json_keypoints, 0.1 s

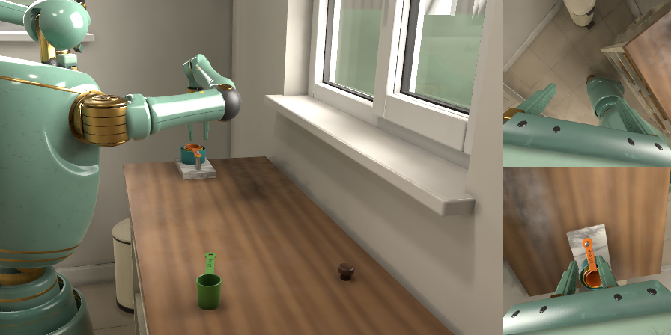R 576 -92 129, 0 0 -100, -80 60 0, 34. L 366 303 246, 0 0 -100, 0 -100 0, 110. Base. Camera -610 -1194 541, 76 57 -30, 61 -79 3
{"right": {"points": [576.5, -91.6, 249.0, 597.8, -108.3, 129.0, 554.2, -75.9, 129.0]}, "left": {"points": [366.3, 303.4, 365.8, 366.4, 238.4, 245.8, 366.3, 368.4, 245.8]}, "base": [0.0, 0.0, 0.000]}

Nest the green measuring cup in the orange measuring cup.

{"right": {"points": [576.6, -91.7, 249.1, 597.9, -108.5, 129.1, 554.3, -76.0, 129.1]}, "left": {"points": [366.1, 303.3, 365.9, 366.3, 238.4, 245.9, 366.1, 368.4, 245.9]}, "base": [0.0, 0.0, -0.001]}
